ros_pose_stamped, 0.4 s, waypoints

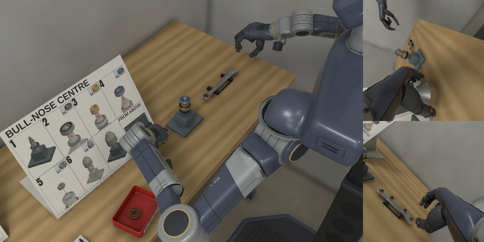R 427 -238 152, 28 -2 -96, 95 18 27, 32, tips 15 23 125, 23 70 126, 6 71 125, -10 41 66, -22 39 60. L 467 232 37, 34 0 -94, 1 100 0, 86, tips 15 3 125, 21 -98 127, 4 -99 126, -12 -99 122, -28 -99 105. Base. Camera -100 815 1077, 41 -53 -75, -79 -61 0
right_pose: {position: {x: 0.4273, y: -0.2383, z: 0.1523}, orientation: {x: 0.637, y: 0.758, z: 0.080, w: 0.115}}
right_gripper: {position: 0.0321}
right_thumb: {thumb_x: 0.0150, thumb_y: 0.0233, thumb_z: 0.1246}
right_index: {index_x: 0.0233, index_y: 0.0702, index_z: 0.1257}
right_middle: {middle_x: 0.0062, middle_y: 0.0707, middle_z: 0.1253}
right_ring: {ring_x: -0.0101, ring_y: 0.0406, ring_z: 0.0659}
right_little: {little_x: -0.0217, little_y: 0.0391, little_z: 0.0599}
left_pose: {position: {x: 0.4672, y: 0.2318, z: 0.0371}, orientation: {x: 0.003, y: 0.985, z: 0.001, w: 0.174}}
left_gripper: {position: 0.0865}
left_thumb: {thumb_x: 0.0154, thumb_y: 0.0028, thumb_z: 0.1249}
left_index: {index_x: 0.0208, index_y: -0.0984, index_z: 0.1265}
left_middle: {middle_x: 0.0040, middle_y: -0.0989, middle_z: 0.1256}
left_ring: {ring_x: -0.0125, ring_y: -0.0992, ring_z: 0.1219}
left_little: {little_x: -0.0282, little_y: -0.0989, little_z: 0.1052}
base: {forward: 0.0000, left: 0.0000, turn_left: 0.000}

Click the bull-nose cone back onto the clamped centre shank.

right_pose: {position: {x: 0.4275, y: -0.2384, z: 0.1517}, orientation: {x: 0.637, y: 0.758, z: 0.080, w: 0.114}}
right_gripper: {position: 0.0319}
right_thumb: {thumb_x: 0.0151, thumb_y: 0.0230, thumb_z: 0.1242}
right_index: {index_x: 0.0233, index_y: 0.0704, index_z: 0.1255}
right_middle: {middle_x: 0.0062, middle_y: 0.0708, middle_z: 0.1257}
right_ring: {ring_x: -0.0102, ring_y: 0.0406, ring_z: 0.0655}
right_little: {little_x: -0.0215, little_y: 0.0391, little_z: 0.0600}
left_pose: {position: {x: 0.4668, y: 0.2309, z: 0.0224}, orientation: {x: 0.003, y: 0.985, z: 0.001, w: 0.175}}
left_gripper: {position: 0.0779}
left_thumb: {thumb_x: 0.0149, thumb_y: -0.0014, thumb_z: 0.1252}
left_index: {index_x: 0.0209, index_y: -0.0987, index_z: 0.1259}
left_middle: {middle_x: 0.0040, middle_y: -0.0972, middle_z: 0.1256}
left_ring: {ring_x: -0.0124, ring_y: -0.0999, ring_z: 0.1219}
left_little: {little_x: -0.0271, little_y: -0.0988, little_z: 0.1052}
base: {forward: 0.0000, left: 0.0001, turn_left: 0.000}
